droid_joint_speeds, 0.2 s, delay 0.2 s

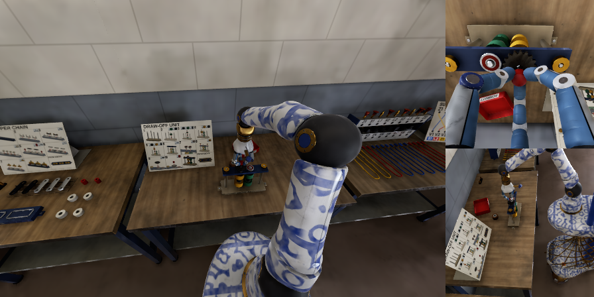R joints 27 22 36 101 -15 62 -48, 502 17 1080, 0 0 -100, 46 89 0, 13, tips 0 -15 146, 12 7 145, -12 7 145. Torso joints 592. Base. Camera 23 145 1622, 73 -6 -68, -8 -100 0

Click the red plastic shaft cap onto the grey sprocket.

[-0.01, 0.02, -0.01, 0.02, -0.01, -0.03, 0.01, 1.00, 0.000, 0.000, 0.000, 0.000, 0.000, 0.000, 0.000, 0.000, 0.000, 0.000, 0.000, 0.000, 0.00]
